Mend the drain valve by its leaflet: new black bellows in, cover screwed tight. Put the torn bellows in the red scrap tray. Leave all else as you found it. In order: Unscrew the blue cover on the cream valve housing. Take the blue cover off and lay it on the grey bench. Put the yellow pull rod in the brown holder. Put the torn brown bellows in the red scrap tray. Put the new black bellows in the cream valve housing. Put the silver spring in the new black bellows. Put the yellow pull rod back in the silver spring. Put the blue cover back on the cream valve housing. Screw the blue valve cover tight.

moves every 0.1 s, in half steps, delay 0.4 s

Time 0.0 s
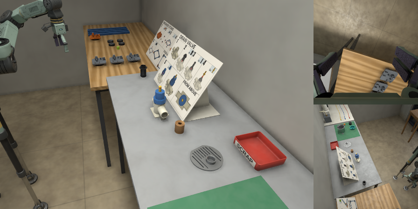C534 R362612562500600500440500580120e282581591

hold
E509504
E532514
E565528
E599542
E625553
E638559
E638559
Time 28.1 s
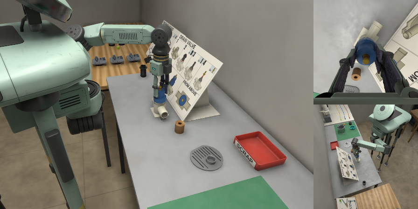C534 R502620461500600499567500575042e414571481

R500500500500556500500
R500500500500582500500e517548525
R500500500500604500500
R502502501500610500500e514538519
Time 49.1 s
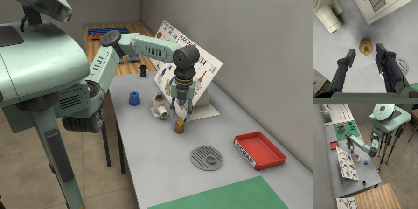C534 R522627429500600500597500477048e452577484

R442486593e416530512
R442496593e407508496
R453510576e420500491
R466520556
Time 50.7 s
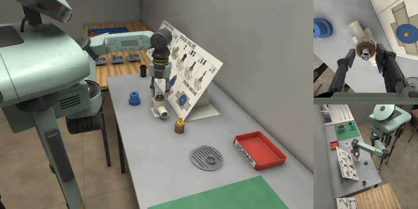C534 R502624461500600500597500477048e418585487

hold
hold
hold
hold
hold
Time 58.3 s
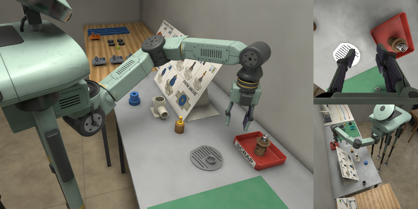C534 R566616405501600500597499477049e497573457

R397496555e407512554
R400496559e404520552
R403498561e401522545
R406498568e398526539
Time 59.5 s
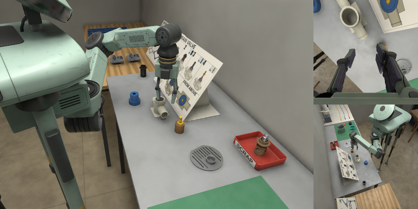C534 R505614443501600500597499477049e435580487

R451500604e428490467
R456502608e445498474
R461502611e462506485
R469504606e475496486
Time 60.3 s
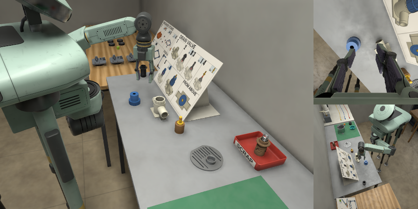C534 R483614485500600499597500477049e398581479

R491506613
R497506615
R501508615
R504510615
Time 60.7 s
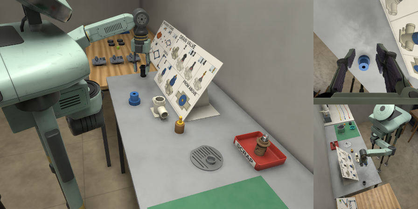C534 R478615508500600499597500477049e397581478

R507510610
R510512598
R511514579
R508518553
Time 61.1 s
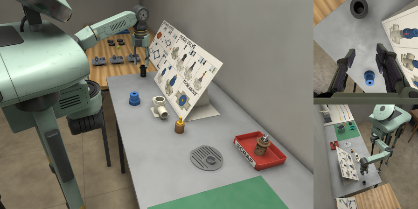C534 R477616529500600499597500477049e405583483

R508522529
R507518512
R504514505
hold
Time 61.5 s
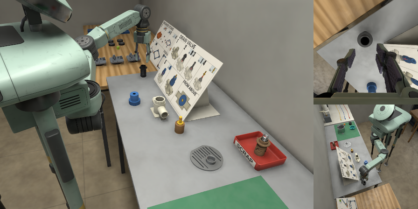C534 R478619551500600499597500477049e419584487

hold
hold
R498512499
R498524499
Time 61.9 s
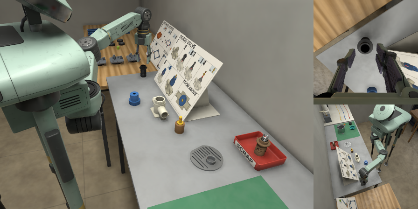C534 R479622553500600500597500477049e422586488

R498530499
R500526500
R500520500
R500514500
hold
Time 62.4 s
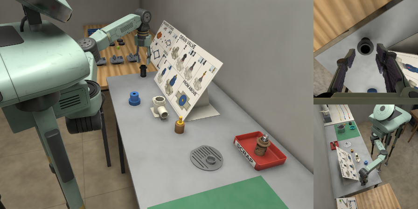C534 R479624553500600500597500477049e421587488

hold
hold
R500500500500500500475
R499500502
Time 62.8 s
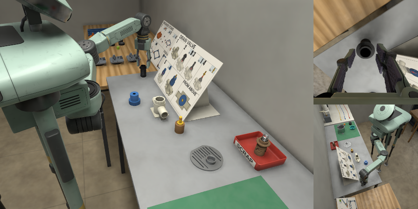C534 R478629553500600500597500477049e419589489

hold
hold
hold
hold
hold
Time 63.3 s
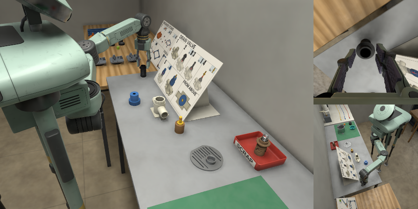C534 R478629553500600500597500477045e419589489

hold
R500492500500500500490
R500478500
R503456492
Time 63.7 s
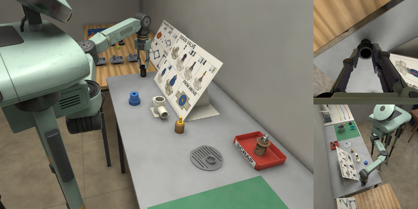C534 R478629553500600500597500477030e419589489

R506438480
R511430457
R517432430
R522442407
R525454399
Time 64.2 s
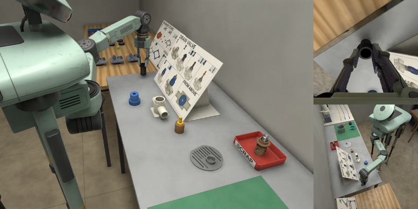C534 R478626553500600500597500477030e420587488

R527464393
R528472392
R528476387e482488488
R528482392
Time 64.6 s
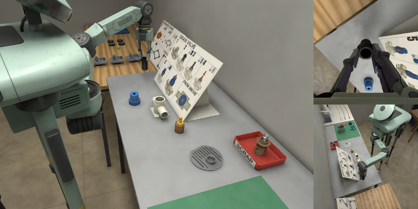C534 R482611540500600501597500477030e416580485

R530486388
R530488388
R529492385
R529496385
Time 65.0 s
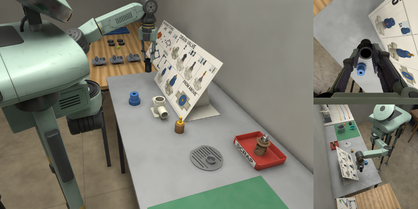C534 R487605517500600501597501477030e411575481

R531500387
R530502388e524496506
R526508398e531514518
R521514413e529510514
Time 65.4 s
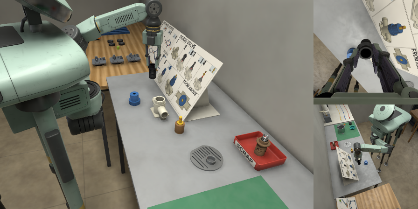C534 R493602497499600501597501477030e410571479

R515520436
R510522463
R503522485
R502516497
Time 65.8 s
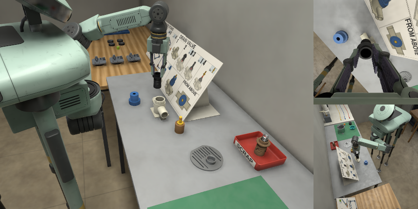C534 R499602471500600501597501477030e414569480

R500510500
hold
R500500500
hold
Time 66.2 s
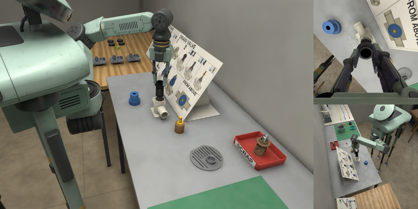C534 R501607461499600500597501477030e417570481

hold
R500502500
R502504501
R502506501
R502508501
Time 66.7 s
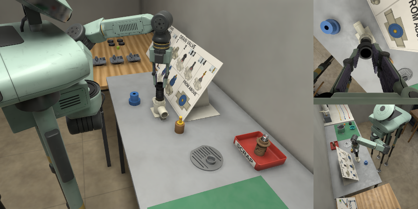C534 R501608461500600500597500477030e417570481

R499508502
R499510502
R500510500
R501510498
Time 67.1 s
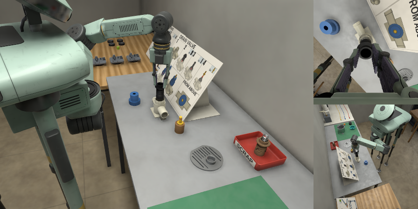C534 R502609461500600500597500477030e417571481

R500510500
R500510500
R500510500
R500512500
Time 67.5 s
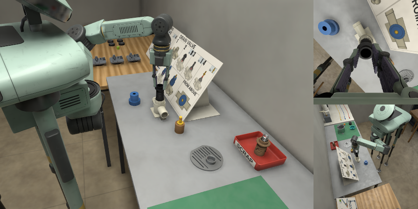C534 R502611462500600500597500477030e416572481

R500512500
R500510500
R500510500
R500512500
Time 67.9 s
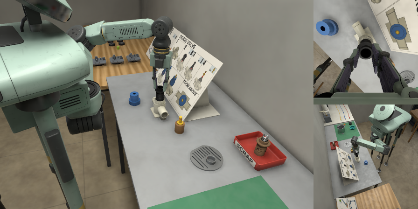C534 R502613462500600500597500477030e416572482

R500512500
R500510500
R500510500
R498510499
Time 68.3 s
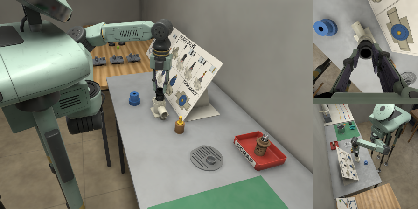C534 R502616462500600500597500477030e416573482

R498510499
R500510500
R500512500
R500512500
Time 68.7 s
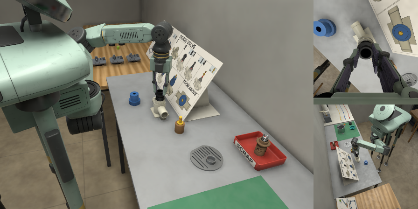C534 R502618462500600500597500477030e416574482

R500510500
R500510500
R498510499
R498510499
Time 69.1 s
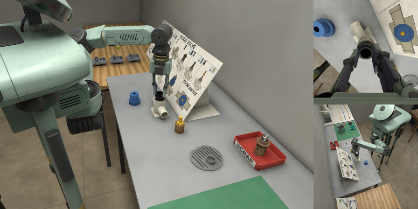C534 R502621461500600500597500477030e416575483

R500510500
R500512500
R500510500
R500510500
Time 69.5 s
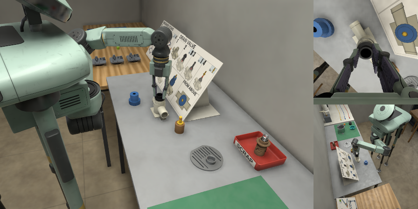C534 R501623461500600500597500477030e415576483

R500508500
R500500500
hold
hold
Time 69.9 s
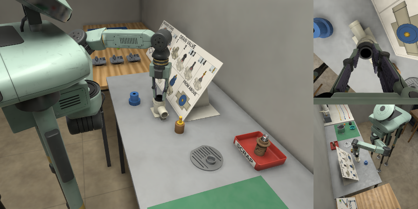C534 R501625461500600500597500477030e415577483

hold
hold
hold
R500500500500500500515
R500500500500500500514
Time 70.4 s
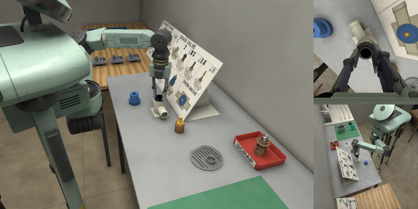C534 R501625461500600500597500477030e415577483

hold
hold
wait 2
R500496500
R500484500
